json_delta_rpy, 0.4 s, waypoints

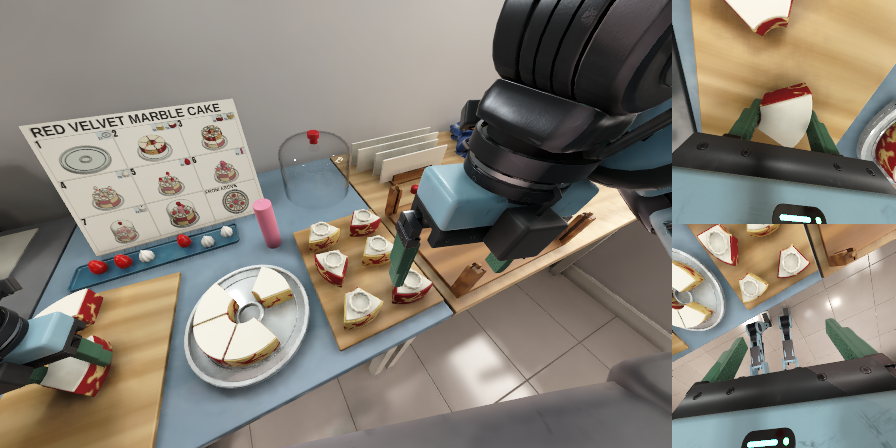R 330 -158 243, 0 0 -100, 0 -100 0, 110. L 354 388 39, 0 0 -100, 24 -97 0, 60. Base. Camera 211 -12 458, 68 -10 -72, -15 -99 0

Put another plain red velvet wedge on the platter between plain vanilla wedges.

{"right": {"position": {"x": 0.0, "y": -0.1, "z": 0.0}}, "left": {"position": {"x": 6.7, "y": -49.4, "z": 46.4}, "rotation": {"roll": 0.0, "pitch": -0.2, "yaw": -4.4}, "grip": 0.49}, "base": {"forward": -0.2, "left": -0.1, "turn_left": 0.0}}
